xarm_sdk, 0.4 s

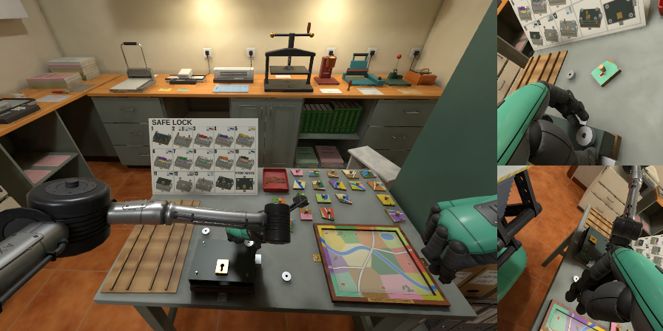R 296 -260 1083, 0 0 -100, -2 100 0, 0, tips 15 59 118, 24 48 125, 5 40 120, -10 42 60, -21 41 54. L 448 50 880, 1 -1 -100, -68 -73 0, 34, tips 15 -22 124, 24 -72 126, 6 -72 125, -10 -40 66, -21 -39 59. Base. Head 6 34. Camera 111 10 1396, 80 9 -60, 11 -99 -1
right.set_servo_cartesian([296.4, -260.4, 1082.5, -179.8, 0.2, -178.6])
right.set_gripper_position(0)
right.move_thumb(14.7, 59.3, 117.8)
right.move_index(24.0, 47.6, 124.7)
right.move_middle(5.1, 39.6, 119.8)
right.move_ring(-9.8, 41.5, 59.9)
right.move_little(-20.9, 40.9, 53.9)
left.set_servo_cartesian([447.5, 49.6, 879.6, 179.9, -0.8, -43.2])
left.set_gripper_position(303)
left.move_thumb(15.1, -22.3, 124.4)
left.move_index(23.6, -71.5, 125.5)
left.move_middle(6.2, -71.6, 125.2)
left.move_ring(-9.9, -40.1, 65.7)
left.move_little(-21.0, -39.3, 59.3)
base.move(0.0, 0.0, 0.0)
head.move(6.3, 33.9)

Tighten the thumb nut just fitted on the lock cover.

right.set_servo_cartesian([296.2, -260.2, 1082.1, -179.8, 0.1, -178.6])
right.move_thumb(15.9, 54.9, 119.9)
right.move_index(22.0, 43.5, 122.9)
right.move_middle(6.0, 44.7, 122.9)
right.move_ring(-9.9, 41.5, 60.0)
right.move_little(-21.1, 41.0, 53.5)
left.set_servo_cartesian([446.3, 49.2, 878.9, 179.9, -0.4, -18.1])
left.set_gripper_position(276)
left.move_thumb(15.1, -23.7, 124.4)
left.move_index(23.6, -69.5, 125.5)
left.move_middle(6.3, -69.6, 125.2)
left.move_ring(-9.9, -40.0, 65.4)
left.move_little(-20.7, -39.3, 59.1)
base.move(-0.1, 0.0, 0.0)
